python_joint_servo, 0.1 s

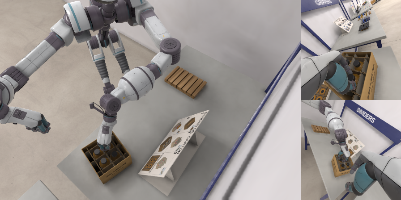R joints 98 62 -24 78 96 -104 -41, 710 -551 355, -1 0 -100, 56 83 -1, 18, tips 22 31 153, 23 85 155, 9 54 92. L joints 122 1 -95 76 64 -58 49, 796 -312 121, 0 0 -100, -82 57 -1, 12, tips 22 -35 153, 23 -80 155, 9 -54 82. Torso joints 374. Base. Camera 1318 -330 1213, -51 27 -82, 46 89 1
right.servo_j([1.705, 1.087, -0.427, 1.363, 1.673, -1.819, -0.719])
right.gripper.move(0.018)
right.move_thumb(0.022, 0.031, 0.153)
right.move_index(0.023, 0.085, 0.155)
right.move_middle(0.009, 0.054, 0.092)
left.servo_j([2.132, 0.025, -1.660, 1.332, 1.124, -1.014, 0.860])
left.gripper.move(0.012)
left.move_thumb(0.022, -0.035, 0.153)
left.move_index(0.023, -0.080, 0.155)
left.move_middle(0.009, -0.054, 0.082)
torso.move(0.374)
base.move(0.000, 0.000, 0.000)

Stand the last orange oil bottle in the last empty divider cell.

right.gripper.move(0.017)
right.move_thumb(0.022, 0.032, 0.153)
left.gripper.move(0.014)
left.move_thumb(0.022, -0.033, 0.153)
left.move_index(0.023, -0.082, 0.155)
left.move_middle(0.009, -0.054, 0.083)
